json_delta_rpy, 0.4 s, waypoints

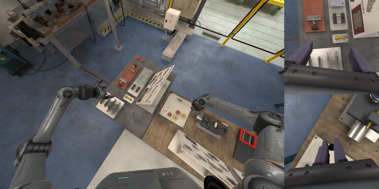R 369 -509 73, 5 -42 -91, -99 -12 0, 17. L 524 229 250, 37 -41 -83, -77 -64 -3, 94. Camera 216 -4 931, 36 -3 -93, -8 -100 0

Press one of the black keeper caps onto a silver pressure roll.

{"right": {"position": {"x": -87.2, "y": -72.7, "z": 78.1}, "rotation": {"roll": 0.3, "pitch": 0.0, "yaw": 14.0}, "grip": 0.00}, "left": {"position": {"x": -0.2, "y": -0.2, "z": -0.2}, "rotation": {"roll": 0.0, "pitch": 0.0, "yaw": 0.1}}}
